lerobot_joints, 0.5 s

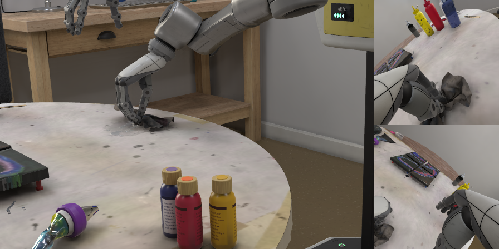R joints 19 88 -5 129 70 -74 47, 548 -439 213, 0 0 -100, 100 0 0, 104, tips 9 -10 133, 25 112 135, 7 113 135, -11 113 131. L joints 90 0 -94 85 47 -68 96, 552 -297 18, 0 0 -100, -93 37 0, 0, tips 17 -42 134, 27 -55 136, 5 -53 136, -11 -52 131. Torso joints 590. Camera 1280 832 357, -59 -76 -26, -78 62 -5
{"right_j1.pos": 18.8, "right_j2.pos": 87.9, "right_j3.pos": -5.4, "right_j4.pos": 128.8, "right_j5.pos": 70.5, "right_j6.pos": -74.3, "right_j7.pos": 46.6, "right_grip.pos": 100, "right_thumb_x.pos": 8.8, "right_thumb_y.pos": -9.9, "right_thumb_z.pos": 133.1, "right_index_x.pos": 24.9, "right_index_y.pos": 112.2, "right_index_z.pos": 134.9, "right_middle_x.pos": 6.5, "right_middle_y.pos": 112.7, "right_middle_z.pos": 135.4, "right_ring_x.pos": -11.4, "right_ring_y.pos": 113.1, "right_ring_z.pos": 131.4, "left_j1.pos": 90.2, "left_j2.pos": -0.4, "left_j3.pos": -94.1, "left_j4.pos": 84.5, "left_j5.pos": 46.6, "left_j6.pos": -68.2, "left_j7.pos": 96.4, "left_grip.pos": 0, "left_thumb_x.pos": 17.2, "left_thumb_y.pos": -42.5, "left_thumb_z.pos": 134.5, "left_index_x.pos": 26.6, "left_index_y.pos": -55.3, "left_index_z.pos": 136.1, "left_middle_x.pos": 5.2, "left_middle_y.pos": -52.8, "left_middle_z.pos": 135.8, "left_ring_x.pos": -10.9, "left_ring_y.pos": -51.8, "left_ring_z.pos": 131.4, "t1.pos": 589.6}

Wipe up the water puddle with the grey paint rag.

{"right_j1.pos": 18.8, "right_j2.pos": 87.9, "right_j3.pos": -5.5, "right_j4.pos": 128.8, "right_j5.pos": 70.5, "right_j6.pos": -74.3, "right_j7.pos": 46.6, "right_grip.pos": 100, "right_thumb_x.pos": 8.8, "right_thumb_y.pos": -9.9, "right_thumb_z.pos": 133.1, "right_index_x.pos": 24.9, "right_index_y.pos": 112.2, "right_index_z.pos": 134.9, "right_middle_x.pos": 6.5, "right_middle_y.pos": 112.7, "right_middle_z.pos": 135.4, "right_ring_x.pos": -11.4, "right_ring_y.pos": 113.0, "right_ring_z.pos": 131.4, "left_j1.pos": 89.3, "left_j2.pos": 2.5, "left_j3.pos": -94.3, "left_j4.pos": 89.7, "left_j5.pos": 45.1, "left_j6.pos": -69.9, "left_j7.pos": 98.1, "left_grip.pos": 0, "left_thumb_x.pos": 20.1, "left_thumb_y.pos": -69.2, "left_thumb_z.pos": 122.6, "left_index_x.pos": 21.4, "left_index_y.pos": -38.4, "left_index_z.pos": 128.8, "left_middle_x.pos": 5.4, "left_middle_y.pos": -43.6, "left_middle_z.pos": 130.8, "left_ring_x.pos": -10.9, "left_ring_y.pos": -51.7, "left_ring_z.pos": 131.4, "t1.pos": 589.5}
